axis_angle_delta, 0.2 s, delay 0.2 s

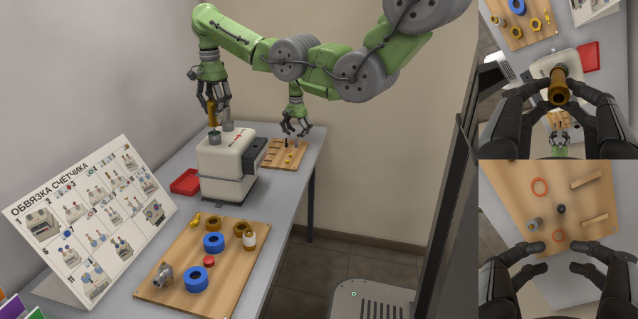R 455 -481 745, 0 0 -100, 94 -34 0, 33, tips 18 -25 130, 18 24 131, -18 24 130, -18 -24 131. L 603 -22 1018, -1 0 -100, 94 -34 -1, 19, tips 18 17 146, 18 -18 146, -18 -5 142, -18 6 142. Base. Camera 147 891 1370, 35 -81 -46, -93 -36 -7

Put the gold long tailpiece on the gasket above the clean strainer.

right position: 0.0 0.1 0.1; gripper: 3.3; thumb: 0.0 0.0 0.0; index: 0.0 0.0 0.0; middle: 0.0 0.0 0.0; ring: 0.0 0.0 0.0
left position: 0.4 -0.8 -1.1; rotation: -0.58 -0.81 -0.04 0.7; gripper: 0.5; thumb: 0.0 -1.8 -0.8; index: 0.0 2.5 -1.1; middle: 0.0 1.1 -0.6; ring: 0.0 -1.2 -0.6
base: 0.0 0.0 0.0
